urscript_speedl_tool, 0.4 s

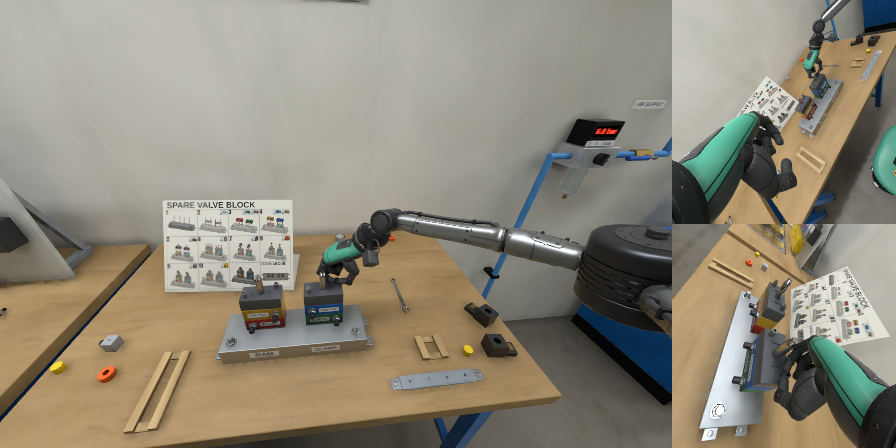R 6 442 435, 0 100 0, -96 0 28, 0, tips 18 37 105, 19 58 107, 7 43 71, -10 40 63, -21 39 57. L -354 155 116, 0 100 0, -40 0 -91, 12, tips 17 -28 106, 17 -67 108, 6 -44 74, -10 -40 66, -21 -39 59. Base. Camera 601, 0 52 85, 100 -1 0

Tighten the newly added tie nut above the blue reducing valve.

speedl(in_tool([-0.001, -0.001, -0.002, 0.00, 0.01, 0.74]), a=5) # right
rq_move(255) # right
set_thumb([0.001, -0.002, 0.002]) # right
set_index([0.002, -0.001, 0.000]) # right
set_middle([0.000, 0.000, -0.010]) # right
set_ring([0.000, 0.002, -0.010]) # right
set_little([-0.001, 0.002, -0.007]) # right
speedl(in_tool([0.000, 0.000, 0.000, 0.00, 0.00, 0.00]), a=5) # left
rq_move(222) # left
set_thumb([0.000, 0.000, 0.000]) # left
set_index([0.000, 0.000, 0.000]) # left
set_middle([0.000, 0.000, 0.000]) # left
set_ring([0.000, 0.000, 0.000]) # left
set_little([0.000, 0.000, 0.000]) # left
set_base([0.000, 0.000, 0.000])
